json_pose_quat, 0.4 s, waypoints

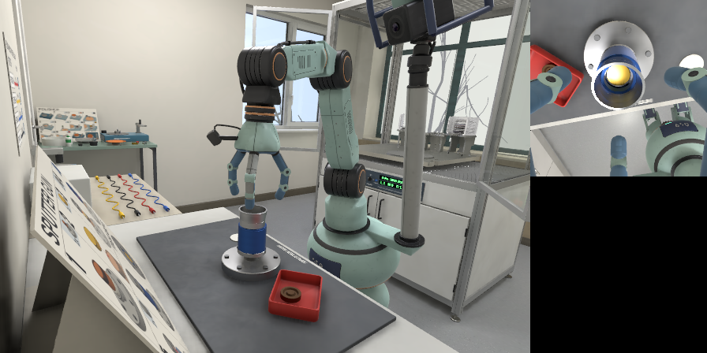R 453 156 171, 2 0 -100, -70 -71 -2, 94, tips 0 -56 147, 47 27 147, -47 27 147. Base. Camera 811 653 351, -59 -77 -23, -80 60 5
{"arm": {"position": [0.453, 0.156, 0.171], "rotation": [0.006, -0.924, 0.381, -0.010], "gripper": 0.094, "thumb": [0.000, -0.056, 0.147], "index": [0.047, 0.027, 0.147], "middle": [-0.047, 0.027, 0.147]}, "base": [0.000, 0.000, 0.000]}

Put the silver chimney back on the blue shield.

{"arm": {"position": [0.420, 0.145, 0.225], "rotation": [0.090, -0.915, 0.378, -0.113], "gripper": 0.110, "thumb": [0.000, -0.063, 0.147], "index": [0.054, 0.032, 0.146], "middle": [-0.055, 0.032, 0.146]}}
